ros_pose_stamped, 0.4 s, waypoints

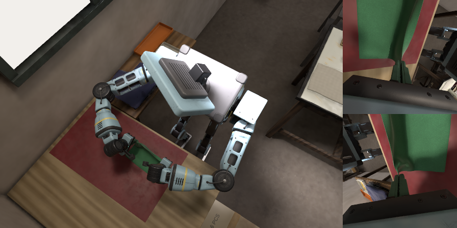R 428 -204 84, -57 3 -82, 82 -4 -57, 2. L 440 33 74, -45 2 -89, -89 4 45, 2. Base. Camera 684 222 1364, -36 -24 -90, -55 83 0
right_pose: {position: {x: 0.4283, y: -0.2038, z: 0.0841}, orientation: {x: -0.689, y: -0.660, z: 0.207, w: 0.217}}
right_gripper: {position: 0.0017}
left_pose: {position: {x: 0.4398, y: 0.0335, z: 0.0738}, orientation: {x: 0.672, y: -0.703, z: -0.167, w: 0.162}}
left_gripper: {position: 0.0021}
base: {forward: 0.0000, left: 0.0000, turn_left: 0.000}

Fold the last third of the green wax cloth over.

right_pose: {position: {x: 0.4583, y: -0.2043, z: 0.0717}, orientation: {x: -0.675, y: -0.646, z: 0.245, w: 0.258}}
right_gripper: {position: 0.0000}
left_pose: {position: {x: 0.4689, y: 0.0325, z: 0.0622}, orientation: {x: 0.663, y: -0.692, z: -0.205, w: 0.197}}
left_gripper: {position: 0.0000}
base: {forward: -0.0002, left: 0.0000, turn_left: 0.000}
